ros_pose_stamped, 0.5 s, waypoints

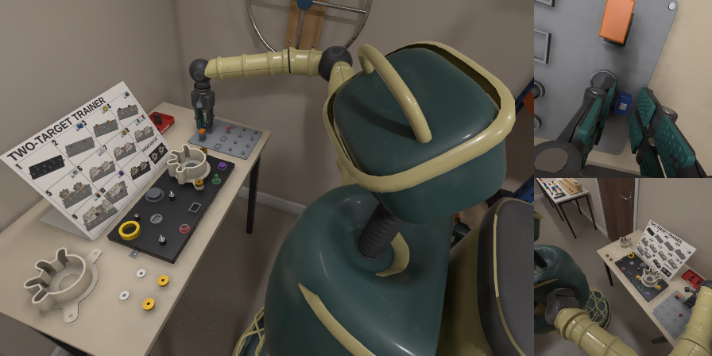R 794 -442 30, 0 0 -100, 98 22 0, 27. Base. Camera 101 324 737, 31 -64 -70, -85 -51 9
pose: {position: {x: 0.7937, y: -0.4424, z: 0.0301}, orientation: {x: -0.624, y: -0.781, z: -0.002, w: 0.000}}
gripper: {position: 0.0274}
base: {forward: 0.0000, left: 0.0000, turn_left: 0.000}

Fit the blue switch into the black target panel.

pose: {position: {x: 0.7943, y: -0.4421, z: 0.0296}, orientation: {x: -0.624, y: -0.781, z: -0.002, w: 0.000}}
gripper: {position: 0.0004}
base: {forward: 0.0001, left: 0.0001, turn_left: 0.000}
